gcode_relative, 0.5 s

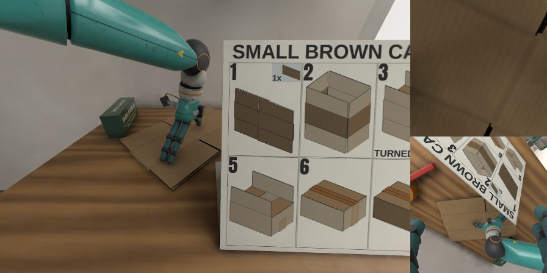R 421 -171 372, 15 12 -98, -66 75 -1, 126, tips 0 -75 146, 12 74 147, -12 74 147. L 570 38 6, 8 16 -98, 91 -41 1, 126, tips 0 103 125, 12 -103 129, -12 -105 127. Base. Head -3 32. Camera 197 -5 255, 85 -4 -53, -5 -100 0

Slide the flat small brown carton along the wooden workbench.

T2 G91 G1 X-4.0 Y11.1 Z-0.4 A0.3 B0.2 C7.4 S126.1
T2 M100 (middle) 0.0 1.5 0.3
